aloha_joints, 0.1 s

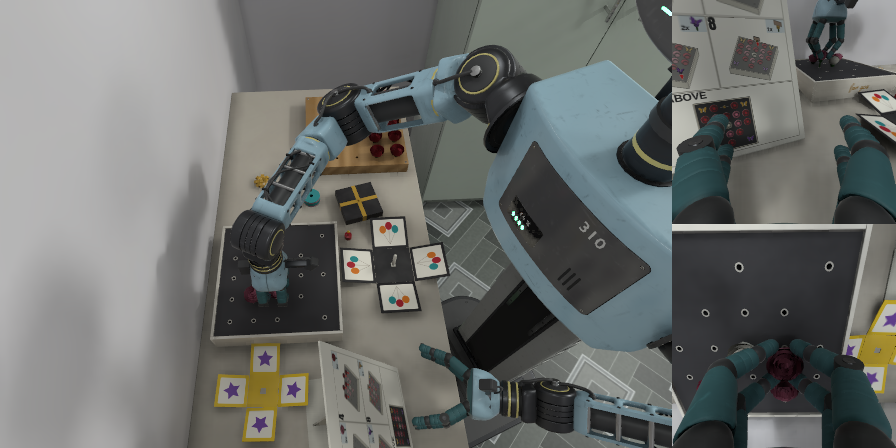R joints 45 43 -56 97 59 -93 -27, 472 -214 853, 0 0 -100, 34 94 0, 11, tips 18 -13 130, 19 14 130, -19 11 129, -19 -10 130. L joints -47 30 -30 117 -146 -14 -125, 275 64 815, 80 -54 -26, -56 -83 0, 112, tips 19 66 131, 19 -66 131, -19 -66 131, -19 66 131. Torso joints 730. Base. Camera 483 142 1642, -20 -49 -85, -92 39 -1
[-0.817, 0.528, -0.517, 2.048, -2.549, -0.242, -2.177, 1.00, 0.019, 0.066, 0.131, 0.019, -0.066, 0.131, -0.019, -0.066, 0.131, -0.019, 0.066, 0.131, 0.777, 0.750, -0.984, 1.692, 1.022, -1.618, -0.464, 0.10, 0.018, -0.013, 0.130, 0.019, 0.014, 0.130, -0.019, 0.011, 0.129, -0.019, -0.010, 0.130, 0.730, 0.000, 0.000, 0.000]

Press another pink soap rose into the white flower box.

[-0.817, 0.528, -0.517, 2.048, -2.549, -0.243, -2.176, 1.00, 0.019, 0.066, 0.131, 0.019, -0.066, 0.131, -0.019, -0.066, 0.131, -0.019, 0.066, 0.131, 0.768, 0.745, -0.991, 1.681, 1.012, -1.603, -0.468, 0.00, 0.018, -0.008, 0.128, 0.021, 0.002, 0.125, -0.017, 0.006, 0.128, -0.017, -0.001, 0.127, 0.730, 0.000, 0.000, 0.000]
